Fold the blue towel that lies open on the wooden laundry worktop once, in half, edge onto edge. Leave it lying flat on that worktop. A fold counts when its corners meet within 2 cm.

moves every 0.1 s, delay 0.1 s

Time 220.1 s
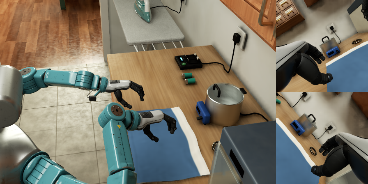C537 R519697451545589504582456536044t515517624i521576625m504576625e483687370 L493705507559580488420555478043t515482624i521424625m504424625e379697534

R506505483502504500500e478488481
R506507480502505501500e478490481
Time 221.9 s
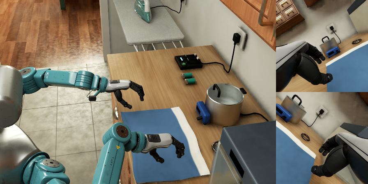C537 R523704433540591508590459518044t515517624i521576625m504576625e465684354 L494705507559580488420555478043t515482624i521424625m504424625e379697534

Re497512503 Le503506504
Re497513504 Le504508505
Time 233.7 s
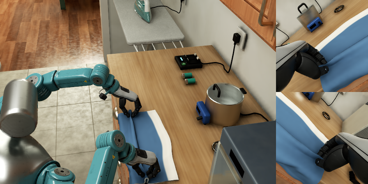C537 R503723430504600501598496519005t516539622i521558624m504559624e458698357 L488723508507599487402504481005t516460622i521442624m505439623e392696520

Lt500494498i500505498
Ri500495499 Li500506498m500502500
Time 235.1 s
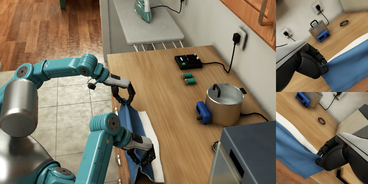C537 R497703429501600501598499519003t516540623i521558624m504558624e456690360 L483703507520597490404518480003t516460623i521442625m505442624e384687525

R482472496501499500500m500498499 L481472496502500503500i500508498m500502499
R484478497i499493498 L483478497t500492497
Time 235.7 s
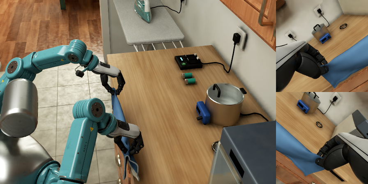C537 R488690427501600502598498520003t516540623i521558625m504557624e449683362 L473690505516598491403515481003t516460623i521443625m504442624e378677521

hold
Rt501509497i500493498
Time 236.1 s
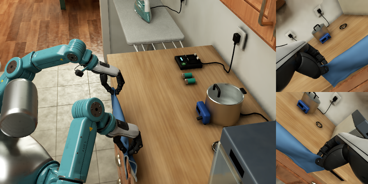C537 R488690427501600502598498520003t516539623i521557625m504557625e449683362 L473690505516598491403514481003t516460623i521443625m504442624e378677521

Rt501510497i499492498m500497499
hold
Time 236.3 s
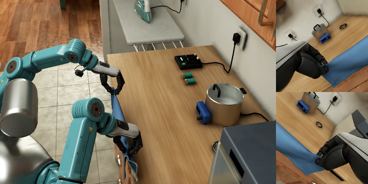C537 R488690427501600502598498520003t516539623i521557625m504556625e449683362 L473690505516598491403514481003t516460623i521443625m504442624e378677521

hold
Rt501511496i500492497m501497499
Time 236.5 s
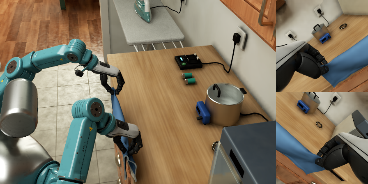C537 R488690427501600502598498520002t516539624i521557625m504556625e449683362 L473690505516598491403514481003t516460623i521443625m504442624e378677521

hold
hold
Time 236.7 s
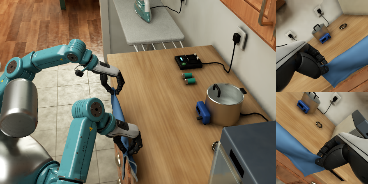C537 R488690427501600502598498520002t516539624i521556625m504556625e449683362 L473690505516598491403514481003t516460623i521443625m504442624e378677521

hold
hold
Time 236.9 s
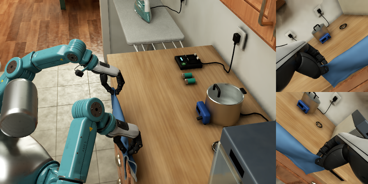C537 R488690427501600502598498520002t516539624i521556625m505556625e449683362 L473690505516598491403514481003t516460623i521443625m504442624e378677521

hold
hold
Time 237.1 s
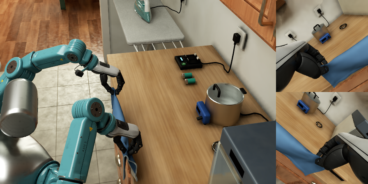C537 R488690427501600502598499520002t516539624i521556625m505556625e449683362 L473690505516598491403514481003t516460623i521443625m504442624e378677521

hold
hold
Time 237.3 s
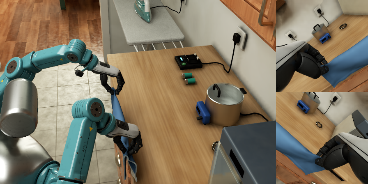C537 R488690427501600502598499520002t516539624i521556625m505556625e449683362 L473690505516598491403514481003t516460623i521443625m504442624e378677521

hold
R506503501 L505503501500500498500
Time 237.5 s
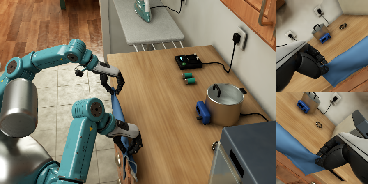C537 R488690427501600502598499520002t516539624i521556625m505556625e449683362 L473690505516598491403514481003t516460623i521443625m504442624e378677521

R512506502500500499500 L511505503500500496500
R518509504 L518508504500500495500
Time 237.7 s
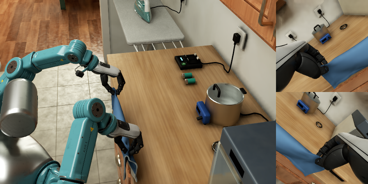C537 R490691427501600502598498520002t516539624i521556625m505556625e449683362 L474691505518598491403516481003t516460623i521443625m504442624e378678521

R522510504500500498500 L522509504500500493500
R528512505 L527513505499501490500
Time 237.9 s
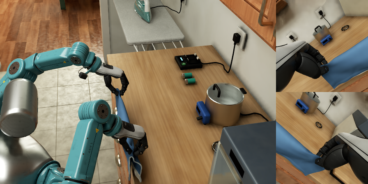C537 R494692428502600502598498520002t516539624i521557625m505556625e452684362 L479693506522597491404520481003t516460623i521443625m504442624e379679522

R532516506500501497500 L530516507499501488500
R532520507500501497500 L530521507500500488500
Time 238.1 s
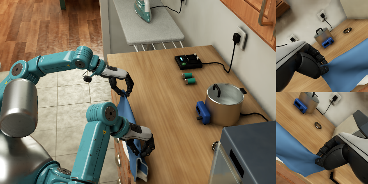C537 R500695429503600502598496520002t516539624i521557625m505556625e455685363 L485695507529595490406527481002t516460623i521443625m504442624e381682522

R530523506501500497500 L529524506500500488500
R528526505501500497500 L527527505501500488500
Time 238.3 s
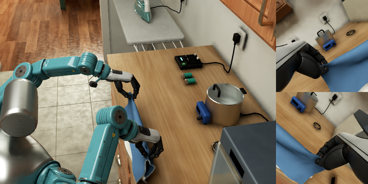C537 R507700430505600502598494519002t516539624i521557625m505556625e458687363 L491700508537592491408535481002t516460623i521443625m504442624e383685524

R527528505500500497500 L526530505501501488500
R525528505500500497500 L524529505500501488500
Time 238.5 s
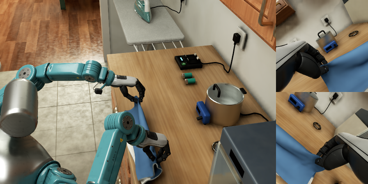C537 R513706432507600503598492519002t516539624i521557625m505556625e462690363 L497706509545589491412543482002t516460623i521442625m504442624e385689526

R523526504500500497500e506508499 L522527505500501488500e508523507
R520522503e508508501 L519522504500500490500e509523504
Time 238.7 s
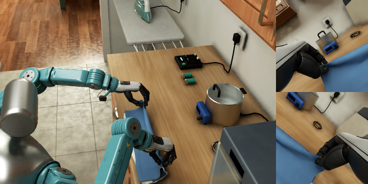C537 R519713433510599503598490519002t516539624i521557625m505556625e465693363 L504713511554584491417552482002t516459622i521442625m504442624e387696528

R517517503500501499500 L516518503500500493500e510522501
R514513503 L513513502501500495500e509518499
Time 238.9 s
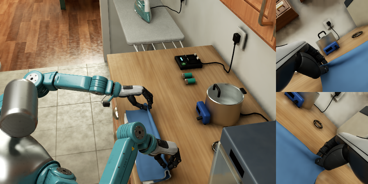C537 R522716433510599502598490519002t516539624i521557625m505556625e466694363 L507716511558581491419556482002t516459622i521442626m504442624e388698528

R510509502 L509509502e508514498
R505504501 L505504501500500498500
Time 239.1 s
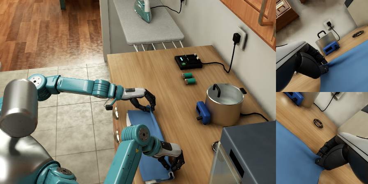C537 R525718434511599503598489518002t516539624i521557625m505556625e468695364 L509718512560579491421558483002t516459622i521442626m504442624e390702528

hold
R500500500500500499500
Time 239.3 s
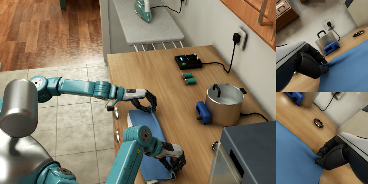C537 R526719434511599503598489518002t516539624i521557625m505556625e469696364 L510719512561579491421559483002t516459622i521442626m504442624e391705528

hold
R500500500 L500501501
